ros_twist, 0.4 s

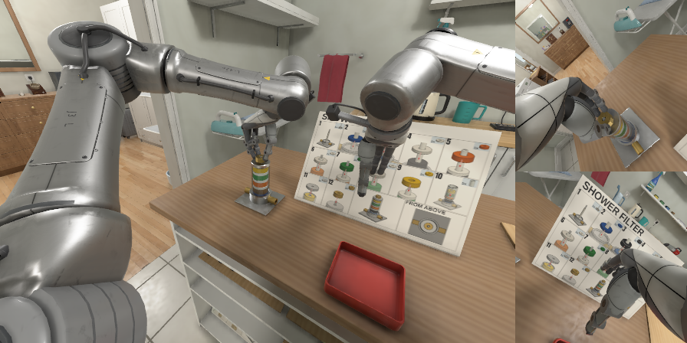R 608 86 1044, 0 0 -100, 100 0 0, 104, tips 9 -10 133, 25 112 135, 7 113 135, -11 113 131. L 578 363 1046, 0 -1 -100, -16 -99 1, 22, tips 15 -31 134, 26 -69 135, 7 -69 135, -11 -46 60. Head 35 28. Camera 130 54 1282, 72 51 -47, 58 -81 0

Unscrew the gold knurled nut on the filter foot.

right_twist: {linear: {x: 0.000, y: 0.000, z: 0.000}, angular: {x: 0.00, y: 0.00, z: 0.00}}
right_gripper: {position: 0.104}
right_thumb: {thumb_x: 0.000, thumb_y: 0.000, thumb_z: 0.000}
right_index: {index_x: 0.000, index_y: 0.000, index_z: 0.000}
right_middle: {middle_x: 0.000, middle_y: 0.000, middle_z: 0.000}
right_ring: {ring_x: 0.000, ring_y: 0.000, ring_z: 0.000}
left_twist: {linear: {x: 0.001, y: 0.000, z: 0.001}, angular: {x: 0.00, y: -0.01, z: 0.25}}
left_gripper: {position: 0.008}
left_thumb: {thumb_x: -0.003, thumb_y: 0.007, thumb_z: 0.006}
left_index: {index_x: 0.001, index_y: -0.005, index_z: 0.000}
left_middle: {middle_x: 0.001, middle_y: -0.004, middle_z: 0.003}
left_ring: {ring_x: 0.000, ring_y: 0.000, ring_z: 0.000}
head: {pan: 0.00, tilt: 0.00}
